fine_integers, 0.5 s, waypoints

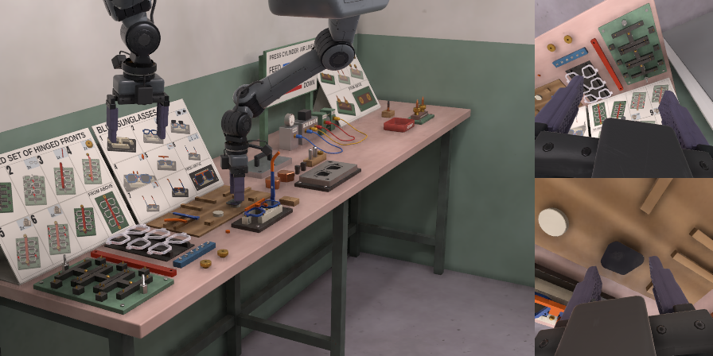R 401 -208 40, 1 0 -100, 69 -73 1, 60. L 249 384 367, 14 -3 -99, 53 84 5, 94. Base. Camera -836 1622 776, 50 -81 -30, -85 -52 -1
40053,-20811,3950,29184,11612,200,6005,24860,38383,36652,8417,28824,160,9400,0,0,0

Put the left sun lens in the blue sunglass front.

43345,-20145,9314,31331,2310,-4,5557,24878,38342,36639,8416,28822,160,9400,7,-6,2
